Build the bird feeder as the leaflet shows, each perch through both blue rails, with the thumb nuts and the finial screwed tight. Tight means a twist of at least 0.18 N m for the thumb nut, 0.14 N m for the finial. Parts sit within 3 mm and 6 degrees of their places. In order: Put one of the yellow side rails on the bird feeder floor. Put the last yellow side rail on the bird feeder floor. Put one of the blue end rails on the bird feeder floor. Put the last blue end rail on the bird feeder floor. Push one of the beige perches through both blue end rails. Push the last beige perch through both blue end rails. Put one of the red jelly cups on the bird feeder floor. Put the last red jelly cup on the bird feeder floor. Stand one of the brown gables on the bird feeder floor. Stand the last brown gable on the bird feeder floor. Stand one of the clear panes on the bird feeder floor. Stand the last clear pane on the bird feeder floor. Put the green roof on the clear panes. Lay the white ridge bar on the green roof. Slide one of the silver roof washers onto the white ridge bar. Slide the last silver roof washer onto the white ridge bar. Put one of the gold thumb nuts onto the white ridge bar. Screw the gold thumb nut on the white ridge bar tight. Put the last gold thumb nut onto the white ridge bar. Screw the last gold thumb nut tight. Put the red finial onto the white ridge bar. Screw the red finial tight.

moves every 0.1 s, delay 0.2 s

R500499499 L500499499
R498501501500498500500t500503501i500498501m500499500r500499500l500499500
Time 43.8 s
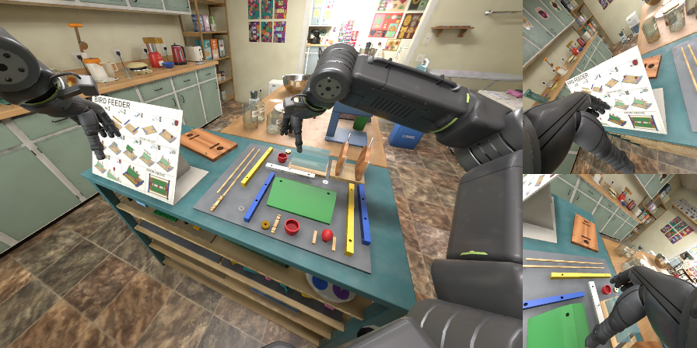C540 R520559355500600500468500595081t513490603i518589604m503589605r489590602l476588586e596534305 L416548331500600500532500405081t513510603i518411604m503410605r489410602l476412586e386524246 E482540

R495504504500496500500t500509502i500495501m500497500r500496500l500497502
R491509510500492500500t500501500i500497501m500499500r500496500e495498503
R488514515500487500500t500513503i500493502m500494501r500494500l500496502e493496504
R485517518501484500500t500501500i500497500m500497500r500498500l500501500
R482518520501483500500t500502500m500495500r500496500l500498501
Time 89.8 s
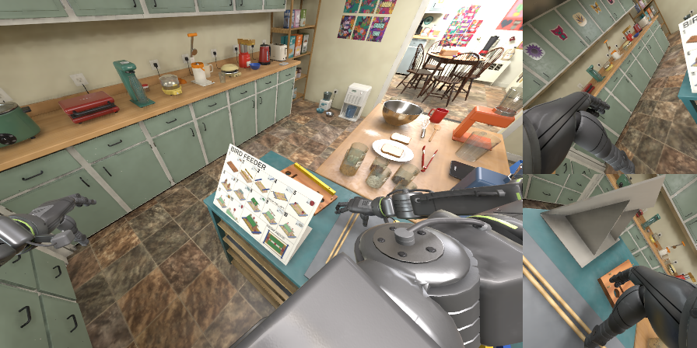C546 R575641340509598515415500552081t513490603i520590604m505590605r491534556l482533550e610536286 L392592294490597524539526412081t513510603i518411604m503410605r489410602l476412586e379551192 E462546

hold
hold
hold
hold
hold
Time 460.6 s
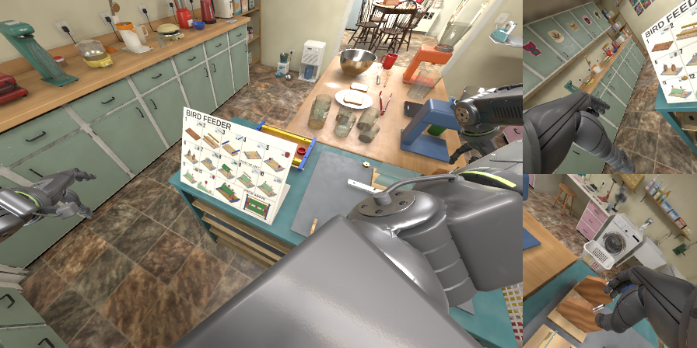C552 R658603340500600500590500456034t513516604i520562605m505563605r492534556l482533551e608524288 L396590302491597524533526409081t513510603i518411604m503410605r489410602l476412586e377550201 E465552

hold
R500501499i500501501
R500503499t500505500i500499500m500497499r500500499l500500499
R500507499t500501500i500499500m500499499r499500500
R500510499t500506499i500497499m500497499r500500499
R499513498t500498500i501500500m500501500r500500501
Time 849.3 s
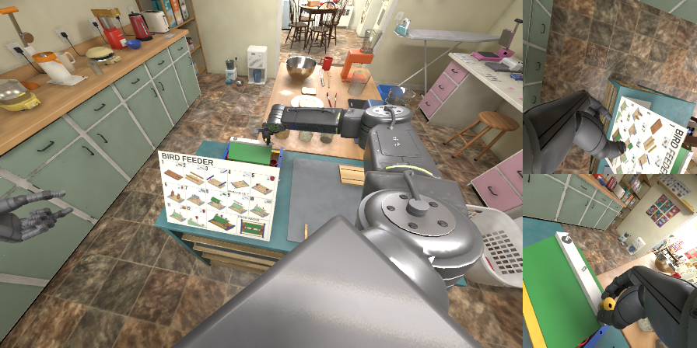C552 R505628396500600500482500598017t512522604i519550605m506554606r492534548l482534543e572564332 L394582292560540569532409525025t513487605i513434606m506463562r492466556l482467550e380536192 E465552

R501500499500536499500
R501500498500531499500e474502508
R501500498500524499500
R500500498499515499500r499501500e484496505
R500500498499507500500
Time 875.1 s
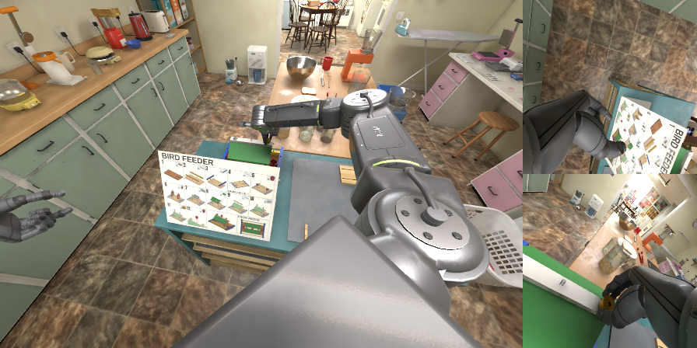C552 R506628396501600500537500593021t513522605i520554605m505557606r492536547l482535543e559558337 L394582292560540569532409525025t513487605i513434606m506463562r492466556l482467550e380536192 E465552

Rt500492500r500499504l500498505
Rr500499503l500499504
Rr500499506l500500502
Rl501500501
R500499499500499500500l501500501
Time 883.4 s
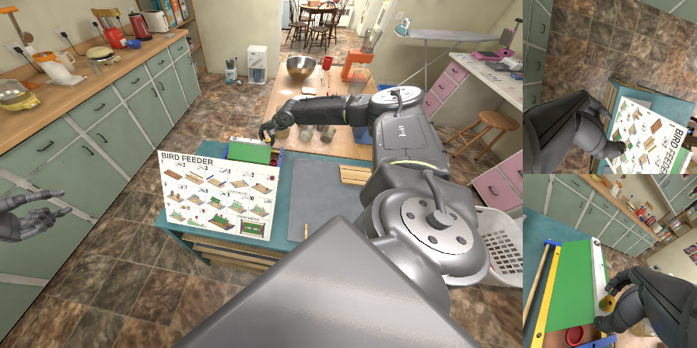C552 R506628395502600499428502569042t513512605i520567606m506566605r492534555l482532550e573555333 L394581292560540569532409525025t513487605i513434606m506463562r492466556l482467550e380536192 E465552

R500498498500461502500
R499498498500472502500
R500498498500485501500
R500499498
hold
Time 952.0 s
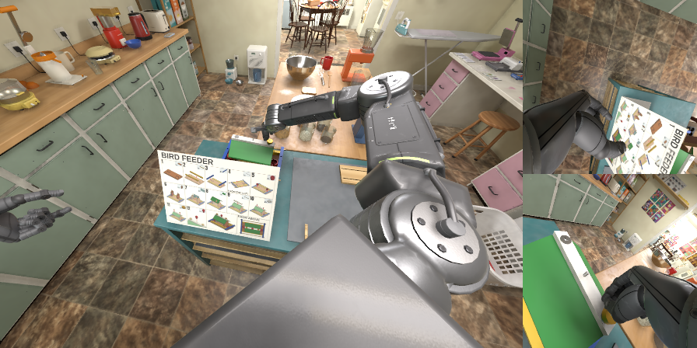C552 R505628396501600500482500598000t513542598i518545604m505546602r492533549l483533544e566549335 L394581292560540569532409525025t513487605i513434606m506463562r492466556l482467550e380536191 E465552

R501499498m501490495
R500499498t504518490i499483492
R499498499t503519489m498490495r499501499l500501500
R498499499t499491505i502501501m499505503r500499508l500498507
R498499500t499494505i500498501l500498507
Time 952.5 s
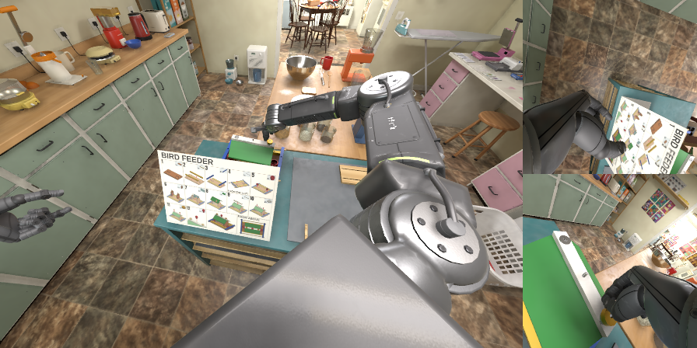C552 R505627396501600500482500598000t514541600i518545605m507543602r492535548l482534543e566549336 L394581292560540569532409525025t513487605i513434606m506463562r492466556l482467550e380536192 E465552

R498499500r500499507
R499499500t500501500i498496498m500498499
R499498500t502516493i496489495m499489496r500500498l500501499
R499498500t504527484i495483492m499484492l501500498
R499498500t505529482i495482491m499484492l501500498
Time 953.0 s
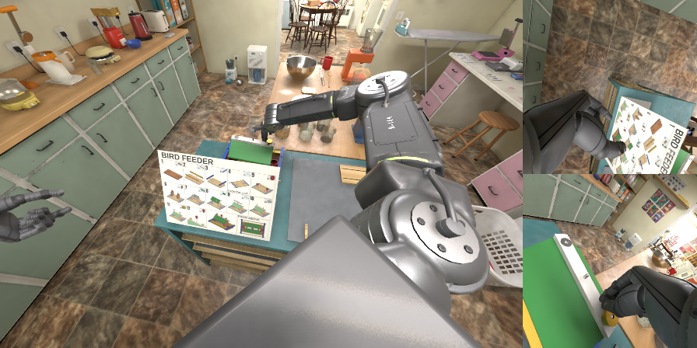C552 R504627397501600500482500598000t513538604i520543606m505547605r492534555l482532550e565549336 L394581292560540569532409525025t513487605i513434606m506463562r492466556l482467550e380536192 E465552

R499499500t505524485i496484492m500487492r500500498l501500498
R499498499t505524484i496485492m500486492r500500498l501500498
R498498499i495487493r500500498l500500498
R498498499m500487492r500500498l500500498
R498498500r500500498l500500498
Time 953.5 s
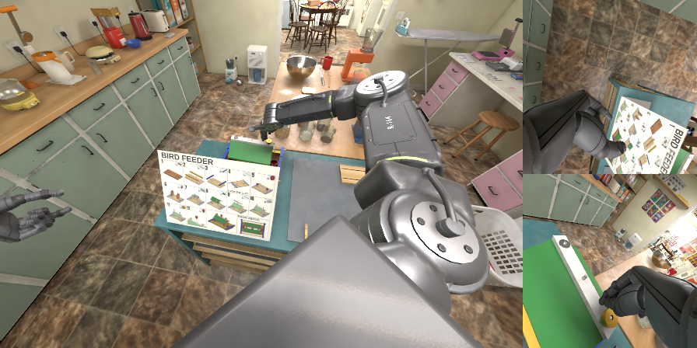C552 R503627397501600500483500598000t512544601i520539604m504543604r492534552l483533547e564549336 L394581292560540569532409525025t513487605i513434606m506463562r492466556l482467550e380536192 E465552

R498499501r500500498
R498499501r500500498l500501498
hold
R499498500r499501499
R499498500l500501499
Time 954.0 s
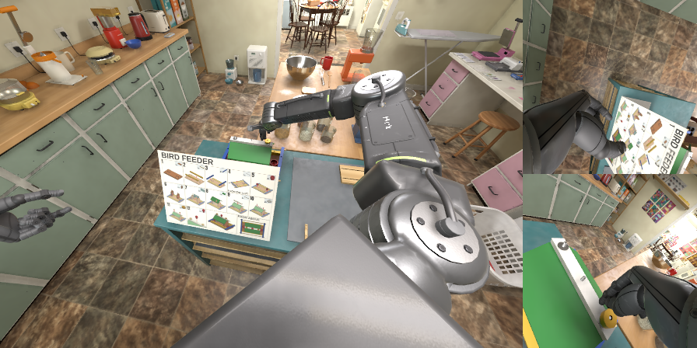C552 R502627398501600500482500598000t513544601i520539604m505542603r492533549l483533544e563549337 L394581292560540569532409525025t513487605i513434606m506463562r492466556l482467550e380536192 E465552

Rr500501499
R499499499r500501499
Rr500501499l500501500
hold
Rr500501499
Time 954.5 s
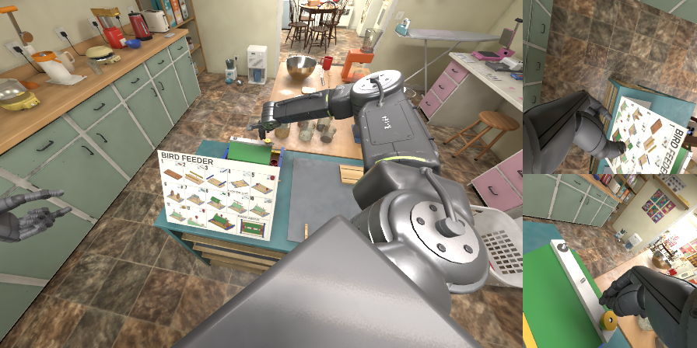C552 R501627398501600500483500598000t513544601i520539604m505542603r492535548l482535543e562549337 L394581292560540569532409525025t513487605i513434606m506463562r492466556l482467550e380536192 E465552

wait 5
R501496499t503518489i496490495m500490494
R501492499t503515492i497492496m500492496
R501486498500501500500t502512494i497493497m500493497
R502482497t502510495i497494497m501495498
R508481494t500501499i498500500m500502500r500499501l500499501
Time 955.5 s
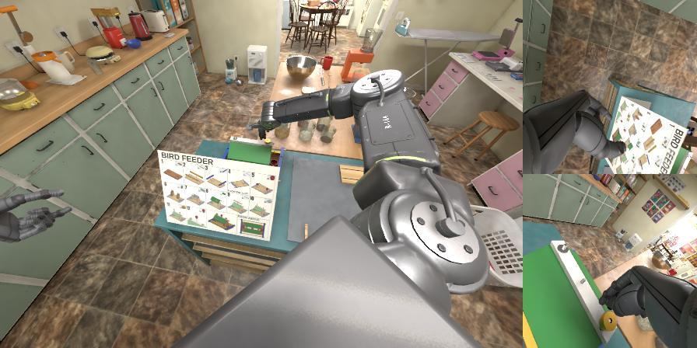C552 R501626398501600500482500598000t513545601i520539604m504541603r492536547l482535543e563549337 L394581292560540569532409525025t513487605i513434606m506463562r492466556l482467550e380536192 E465552

R515482491t500482503i501514502m501513502r500499503l500499502
R522488489500501500500t499471504i501523502m501523502r500498507l501498506e522493491
R526494487t500472504i501520501r500499505
R529499485t500478502i499514499m500515501l500499504e528505488
R530501484499501500500t500490500i499507499m500506500r500500502l500499502
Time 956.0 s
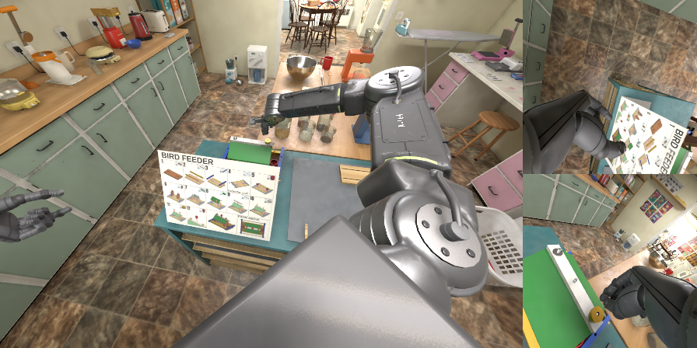C552 R505618396500600500484500599003t513535603i521550606m505551605r492534550l482534545e569546334 L394581292560540569532409525025t513487605i513434606m506463562r492466556l482467550e380536192 E465552

R532501483i499504499l500500501
R533500484500502500500r500500502l500500501
R531498485
R527497487
R520498490
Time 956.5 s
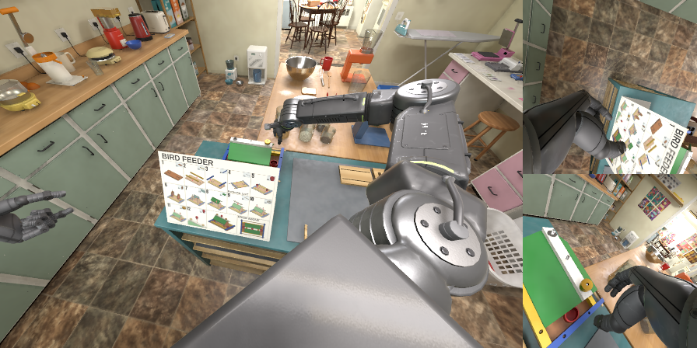C552 R519620389500600500485500599039t513513605i520565605m505566605r492534554l482533550e583549328 L394582292560540569532409525025t513487605i513434606m506463562r492466556l482467550e380536192 E465552

R514499493
hold
hold
R501499499
hold
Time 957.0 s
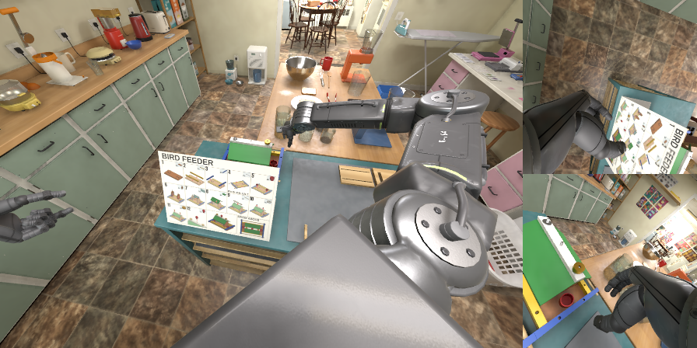C552 R527619386500600500486500599040t513513605i520565605m505566605r492534555l482533550e590550322 L394582292560540569532409525025t513487605i513434606m506463562r492466556l482467550e380536192 E465552

hold
hold
Re500507500 Le500501501
hold
Re502513498 Le500500501
hold
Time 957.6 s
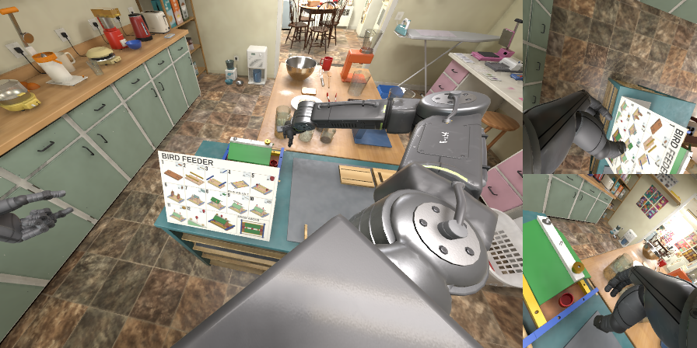C552 R527619386500600500486500599040t513513605i520565605m505566605r492534555l482533550e590551322 L394582292560540569532409525025t513487605i513434606m506463562r492466556l482467550e380536192 E465552

Re501512498 Le500499501
Re500512498
hold
Re500511498
Re500512498
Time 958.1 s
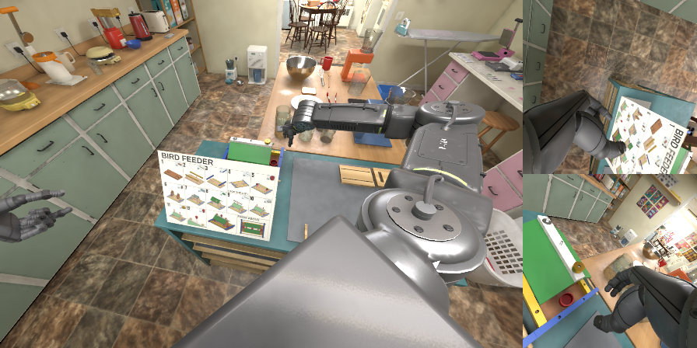C552 R527618386500600500486500599040t513513605i520565605m505566605r492534555l482533550e591555321 L394582292560540569532409525025t513487605i513434606m506463562r492466556l482467550e380536192 E465552

Re500514498
Re500513498
hold
hold
hold
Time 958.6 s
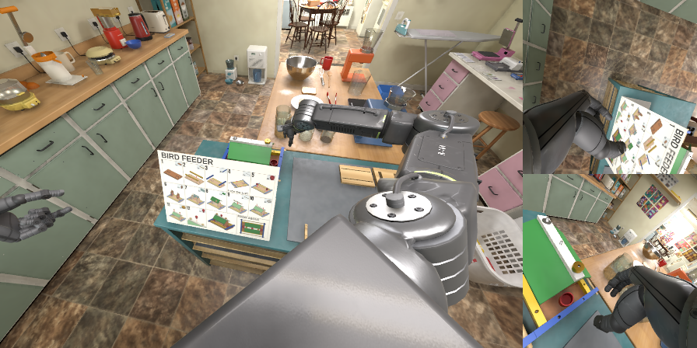C552 R527618386501600500486500599040t513513605i520565605m505566605r492534555l482533550e592559320 L394581292560540569532409525025t513487605i513434606m506463562r492466556l482467550e380535192 E465552

hold
R502500498
R505500496
R508501493
R511502491
R516504488
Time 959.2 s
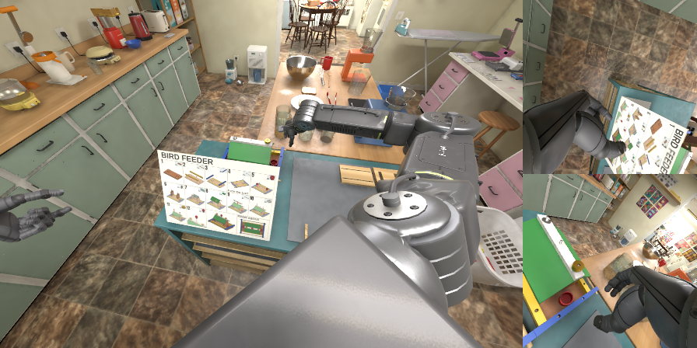C552 R528618385500600500486500599040t513513605i520565605m505566605r492534555l482533550e593560319 L394581292560540569532409525025t513487605i513434606m506463562r492466556l482467550e380536192 E465552

R519506485500499500500
R521508482
R523509480
R525510476499499500500
R527511473
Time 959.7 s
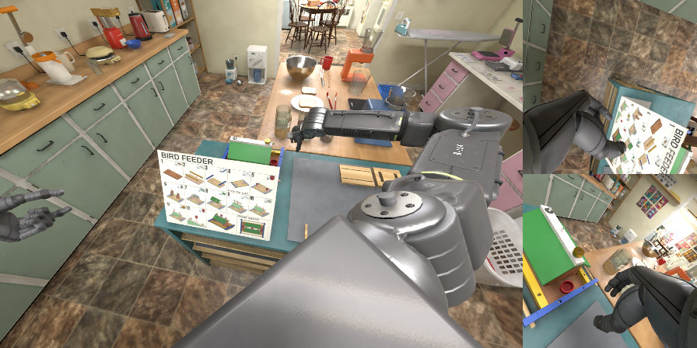C552 R535621380500600501485499599040t513513605i520565605m505566605r492534555l482533550e598555315 L394581292560540569532409525025t513487605i513434606m506463562r492466556l482467550e380536192 E465552

R528512472500498500500
R529514471
R529513468500498500500
R528512466
R527512462499499500500
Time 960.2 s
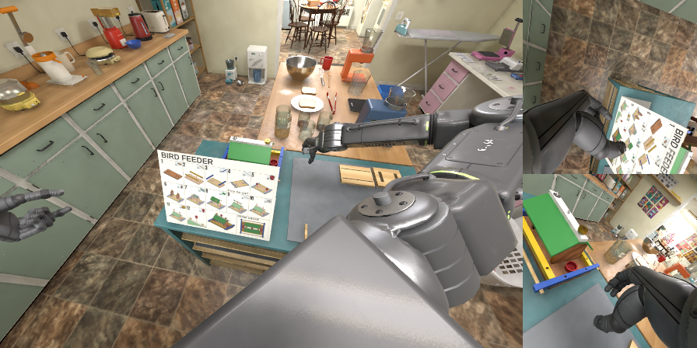C552 R547626368500600501483499599040t513513605i520565605m505566605r492534555l482533550e604545307 L394581292560540569532409525025t513487605i513434606m506463562r492466556l482467550e380536192 E465552

R525513459499498500500
R526515456
R526517454
R526517454499499500500
R524517454500498500500
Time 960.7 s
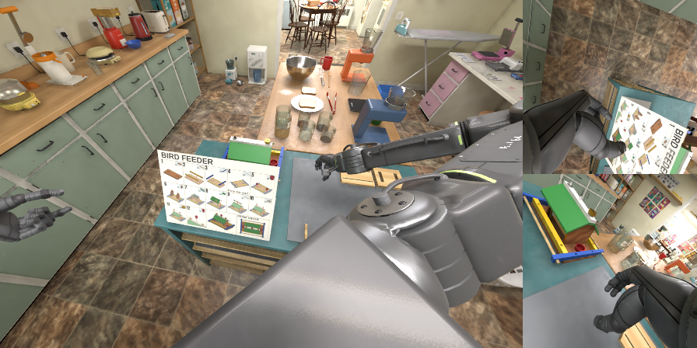C552 R559633351500600500481500598040t513513605i520565605m505566605r492534555l482533550e607536299 L394581292560540569532409525025t513487605i513434606m506463562r492466556l482467550e380536192 E465552

R523518455
R520519455499498500500e506501486
R519519456499498500500
R519518457
R518517458500498500500
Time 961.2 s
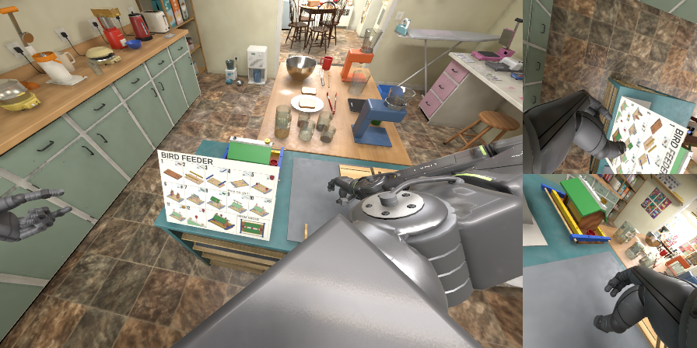C552 R569641332500600500479500598040t513513605i520565605m505566605r492534555l482533550e611534290 L394581292560540569532409525025t513487605i513434606m506463562r492466556l482467550e380536193 E465552

R517516459
R515515460e503505495
R514514463499499500500e499505505
R513514466e497506515
R513514469499499500500e495509520
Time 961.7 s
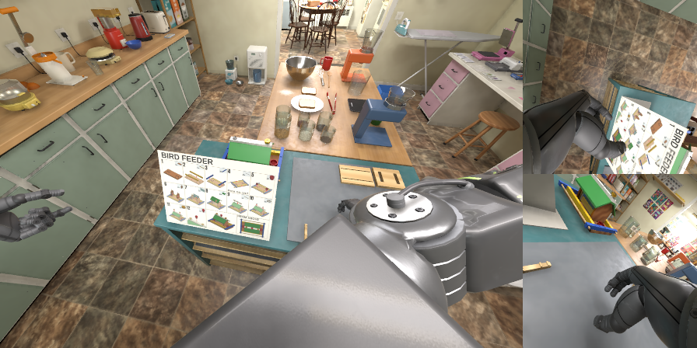C552 R577648314500600501477499597040t513513605i520565605m505566605r492534555l482533550e613537285 L394581293560540569532409525025t513487605i513434606m506463562r492466556l482467550e379536193 E465552

R512514472500499500500e494513523
R511513475e492515524
R509510479500499500500
R507507483
R505504488e496508511
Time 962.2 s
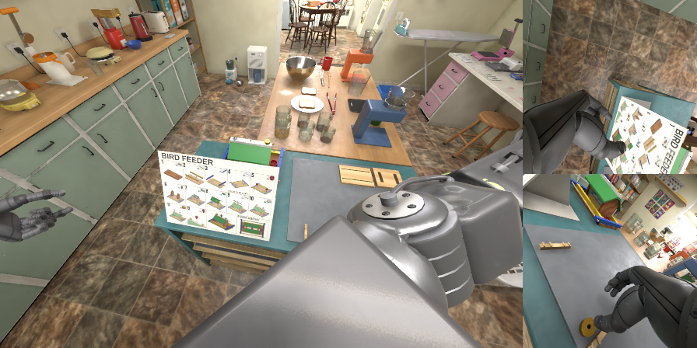C552 R582655301500600500475500597040t513513605i520565605m505566605r492534555l482533550e611541293 L394582293560540569532409525025t513487605i513434606m506463562r492466556l482467550e379535193 E465552

R504502492
R503501496
hold
R501500498
hold
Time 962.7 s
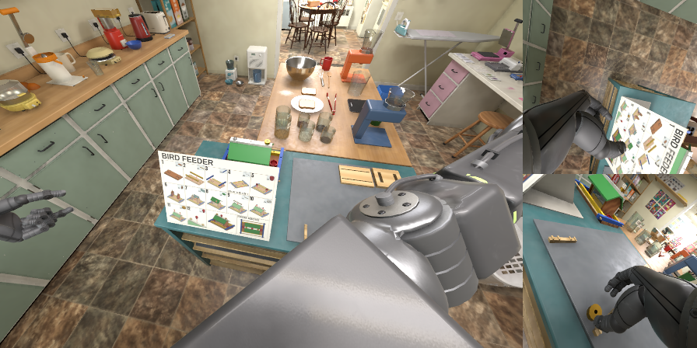C552 R584657297500600500475500597040t513513605i520565605m505566605r492534555l482533550e609545298 L394582293560540569532409525025t513487605i513434606m506463562r492466556l482467550e379536193 E465552

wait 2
R500501499
R501503498e497505506
R501507497
R501510496
R501512496
R501513496
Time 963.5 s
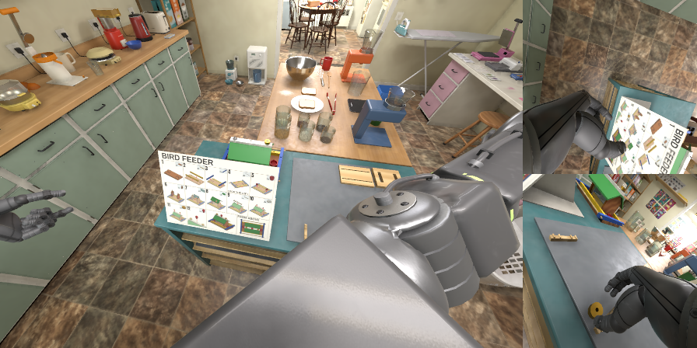C552 R584658297500600500475500597040t513513605i520565605m505566605r492534555l482533550e608547300 L394582293560540569532409525025t513487605i513434606m506463562r492466556l482467550e379536193 E465552

R501513497
R501511497
R501509498
R500506499
R500503499
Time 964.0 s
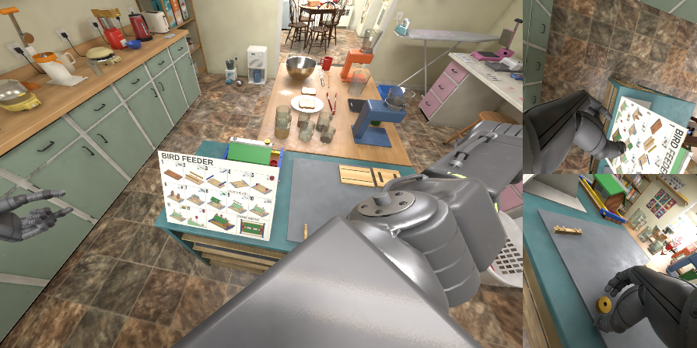C552 R585664296500600500475500597040t513513605i520565605m505566605r492534555l482533550e605555304 L394582293560540569532409525025t513487605i513434606m506463562r492466556l482467550e379536193 E465552

hold
hold
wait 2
Rt500506500i500495500m500495500
hold
Ri500495500m500495500
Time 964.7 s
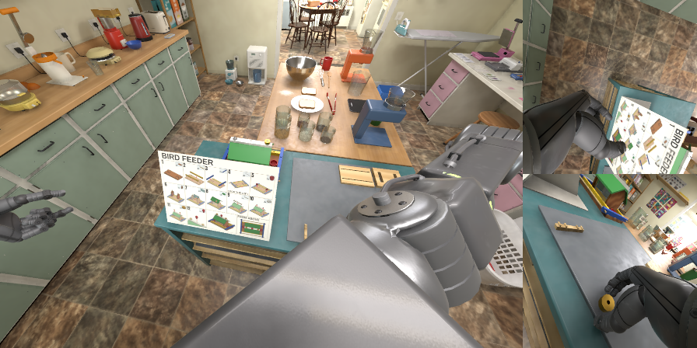C552 R585665296500600500475500597040t513513605i520565605m505566605r492534555l482533550e604557306 L394582293560540569532409525025t513487605i513434606m506463562r492466556l482467550e380536193 E465552

Rt500505500i500495500m500495500
Rt500504500i500496500m500495500
Rt500504500i500495500m500495500
Rt500505500i500495500m500495500
Ri500495500m500494500
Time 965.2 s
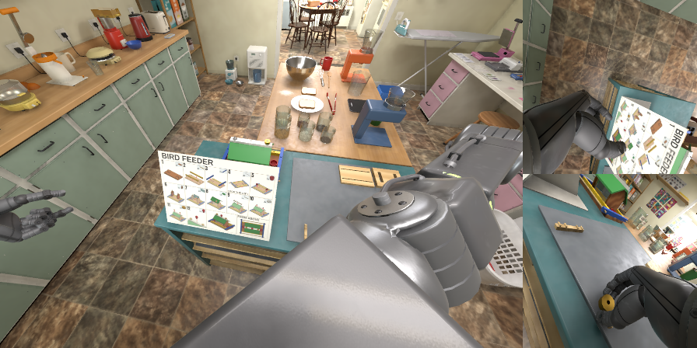C552 R585665296500600500475500597024t513521605i520557605m505557605r492534555l482533550e604557306 L394582293560540569532409525025t513487605i513434606m506463562r492466556l482467550e380536193 E465552

Rt500501500i500499500m500499500
Rt500506498i499498499m500497498
Rt501513496i499496498m500495497r500500498l500500498
Rt501517495i499494498m500492497l501500498
Rt501513497i499495499m500493498r500500497
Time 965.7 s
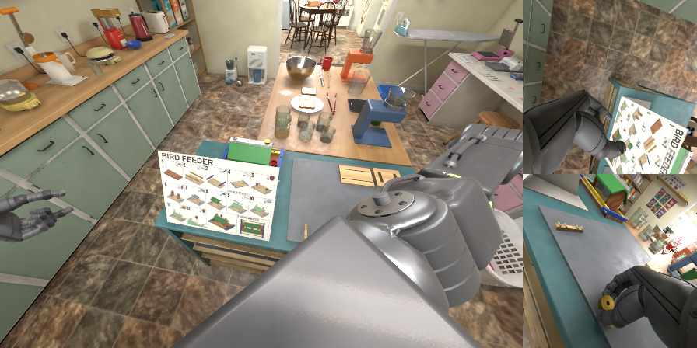C552 R585665296500600500475500597020t513522605i520554605m505555606r492534555l482533550e605557306 L394582293560540569532409525025t513487605i513434606m506463562r492466556l482467550e380536193 E465552

Rt500509498i499496499m499494498l501500498
Rr500500498
Rr500500498l500500498
Rr500500498l500500498
hold
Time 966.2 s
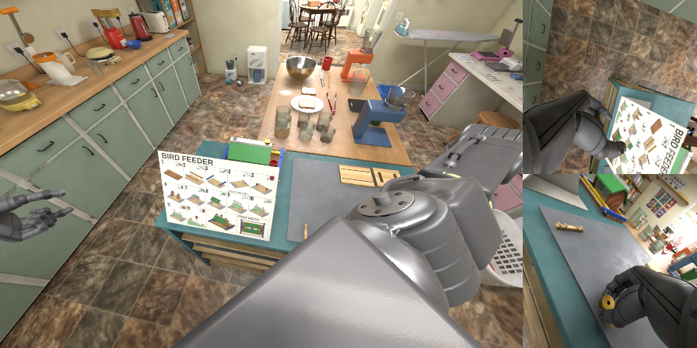C552 R585665296500600500475500597019t513524604i520554605m505555606r492534552l483533547e604557306 L394582293560540569532409525025t513487605i513434606m506463562r492466556l482467550e380536193 E465552

Rr500500498l500500498
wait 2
R500498499r500501499l500501499
R500496499
R500492498
R500489498500501500500
R499485500r499501499l500501499e506483492
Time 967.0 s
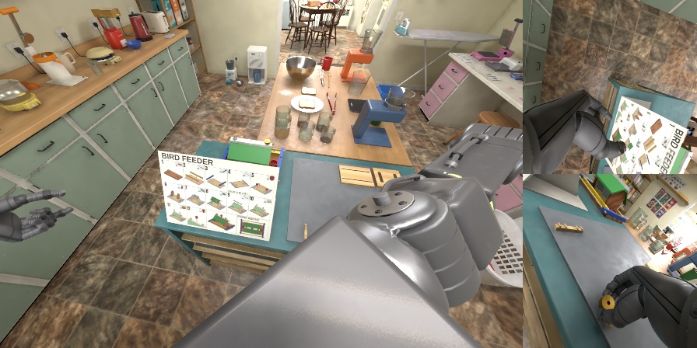C552 R585664296500600500475500597019t513524605i520554605m505555605r492534548l482534544e605556305 L394582293560540569532409525025t513487605i513434606m506463562r492466556l482467550e380536193 E465552

R497482503e505478492 Le500499500
R496481506
R495483509500501500500e502478495
R493485514500502500500
R490488519500503500500
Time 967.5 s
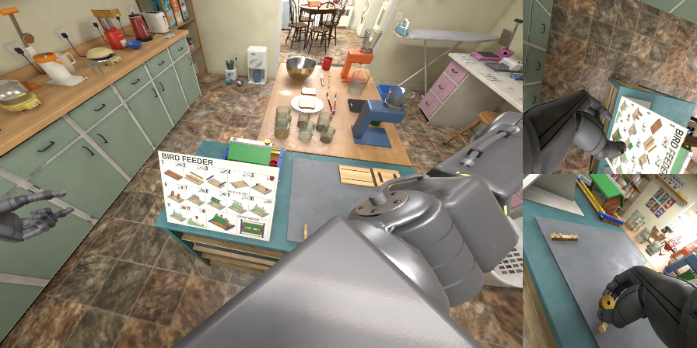C552 R584658297500600500476500597019t513524605i520554605m505555605r491535547l482535543e607549302 L394582293560540569532409525025t513487605i513434606m506463562r492466556l482467550e379536193 E465552

R489489526501503501500
R487491531501504501500
R485492535501505501500
R484493538500505500500
R484493541500505500500
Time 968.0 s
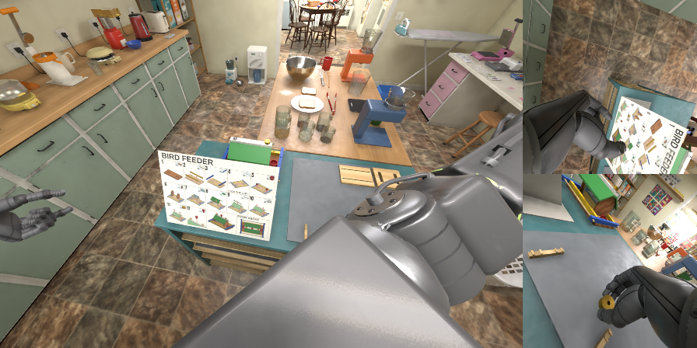C552 R579653308500600500480500598018t513524604i520554605m505555605r491535547l482535543e608540299 L394582293560540569532409525025t513487605i513434606m506463562r492466556l482467550e380536193 E465552

R485492542500504500500t500510497r500501499
R486492542501504500500t500512497i499495499
R487492541501505500500t500510497i500496499
R487493543501505500500t500511497i500495499m500493497
R487494545501505500500t500510497i500496499m500494497
